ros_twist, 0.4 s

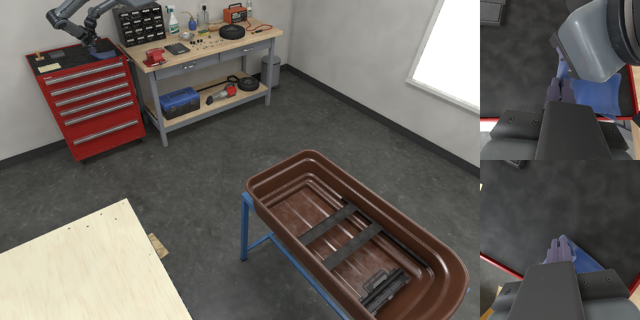R 579 112 1041, 39 12 -91, 29 -96 0, 3. L 511 151 1050, 59 -32 -74, -48 -88 0, 7. Base. Camera -1779 1496 2049, 40 -62 -68, -84 -55 0

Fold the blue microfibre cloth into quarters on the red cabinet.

right_twist: {linear: {x: -0.009, y: -0.023, z: 0.030}, angular: {x: 0.00, y: 0.00, z: 0.00}}
right_gripper: {position: 0.001}
left_twist: {linear: {x: -0.007, y: -0.025, z: 0.032}, angular: {x: 0.00, y: 0.00, z: 0.00}}
left_gripper: {position: 0.006}
cmd_vel: {linear: {x: 0.000, y: 0.000}, angular: {z: 0.000}}
